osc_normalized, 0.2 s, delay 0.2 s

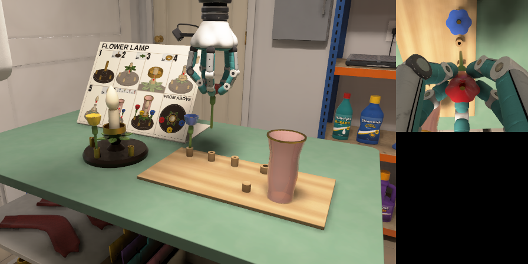R 686 -88 191, 1 0 -100, 48 -88 1, 26, tips 0 -21 146, 20 -6 146, 12 17 146, -12 17 146, -19 -6 147. Base. Camera -17 -339 338, 87 36 -33, 38 -92 1

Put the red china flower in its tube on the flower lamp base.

[0.039, 0.263, 0.059, 0.000, -0.003, -0.049, 0.86, 0.000, 0.000, 0.000, 0.000, 0.000, 0.000, 0.000, 0.000, 0.000, 0.000, 0.000, 0.000, 0.000, 0.000, 0.000, 0.000, 0.000, 0.000]
